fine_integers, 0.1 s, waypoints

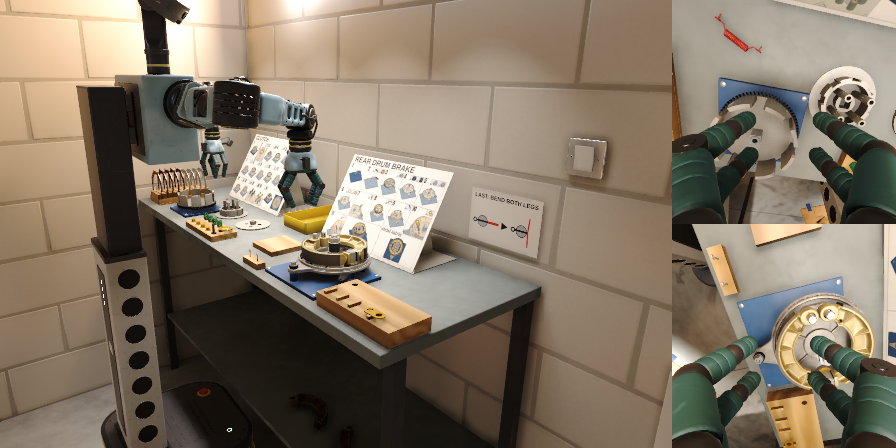R 303 -335 200, 0 0 -100, 99 -17 0, 45, tips 19 -30 131, 19 30 131, -19 30 131, -19 -30 131. L 344 414 149, -1 0 -100, 22 -98 0, 49, tips 19 33 131, 19 -32 131, -19 -32 131, -19 32 131. Base. Camera -352 -1470 527, 54 79 -29, 83 -56 0
30275,-33531,20004,24033,20224,16,4463,1853,-3045,13128,1857,3038,13068,-1857,3012,13074,-1857,-3042,13092,34380,41378,14884,-31202,-3508,177,4857,1889,3262,13116,1857,-3216,13134,-1857,-3221,13069,-1857,3206,13099,0,0,0

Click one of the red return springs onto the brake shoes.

30264,-33606,19982,24031,20223,13,4507,1853,-3044,13132,1857,3107,13072,-1857,3108,13075,-1857,-3099,13097,35600,43866,13358,-29089,-11688,116,4823,1889,3281,13118,1857,-3108,13140,-1857,-3256,13073,-1857,3242,13103,3,71,-2
